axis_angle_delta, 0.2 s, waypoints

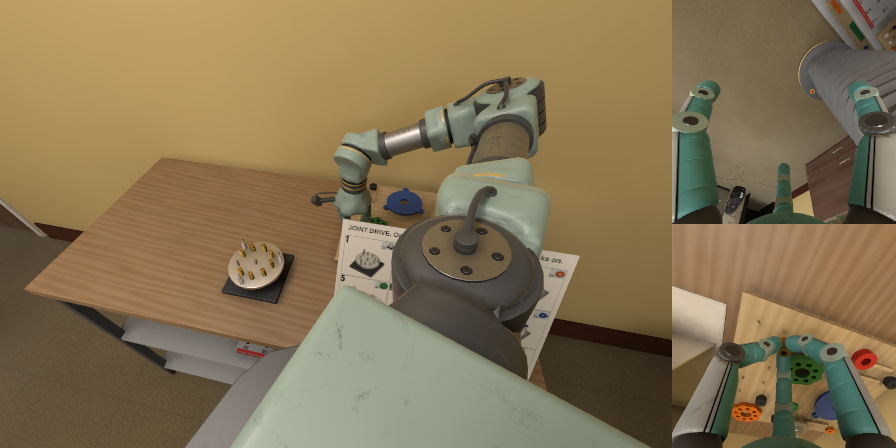R 301 -527 83, 0 0 -100, 17 -98 0, 6, tips 0 -11 145, 10 5 146, -10 6 146. L 345 291 429, 0 0 -100, 0 -100 0, 142, tips 0 82 147, 71 -41 147, -71 -41 147. Base. Head -58 48. Camera 66 -68 673, 35 -57 -74, -85 -53 0

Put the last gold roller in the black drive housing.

right position: 2.4 3.0 3.6; rotation: -0.13 0.99 0.10 0.2; gripper: 0.0; thumb: 0.0 0.8 -0.4; index: -1.1 -0.6 -0.6; middle: 1.2 -0.6 -0.7
left position: 0.0 0.0 0.0; rotation: -0.69 -0.70 0.15 0.1
base: 0.0 0.0 0.0
head: 0.1 0.0
